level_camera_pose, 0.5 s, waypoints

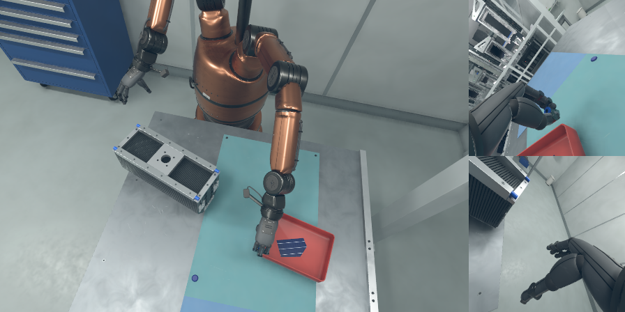R -290 797 715, 0 100 0, -82 0 -57, 81, tips 13 -10 103, 18 89 104, 3 90 105, -11 90 102. L 144 861 199, -5 97 -24, 22 25 94, 7, tips 13 -27 104, 18 -45 105, 4 -49 106, -11 -42 103. Camera 949, 7 86 51, 100 -9 0
R428699429500600500418500443081t500500500i500500500m500500500r500500500 L536715300495597476522525594007t500500500i500500500m500500500r500500500

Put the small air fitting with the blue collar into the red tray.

L550727306490597478542524587000t499494499i499502499m500503499r500501500
